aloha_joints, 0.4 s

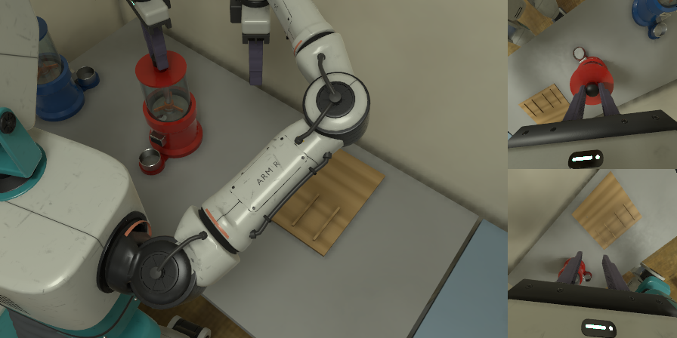R joints 116 30 -94 76 -70 104 116, 510 -179 338, 0 0 -100, -93 -37 0, 50. L joints 105 14 -87 71 -78 101 -159, 515 54 283, 0 0 -100, 61 79 0, 31. Torso joints 356. Base. Camera -126 -434 996, 52 21 -83, 37 -93 0
[1.830, 0.241, -1.512, 1.240, -1.369, 1.763, -2.774, 0.24, 2.017, 0.531, -1.641, 1.334, -1.228, 1.809, 2.023, 0.39, 0.356, 0.000, 0.000, 0.000]

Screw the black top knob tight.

[1.830, 0.239, -1.511, 1.237, -1.369, 1.765, -2.788, 0.33, 2.017, 0.531, -1.641, 1.334, -1.228, 1.809, 2.023, 0.39, 0.356, 0.000, 0.000, 0.000]
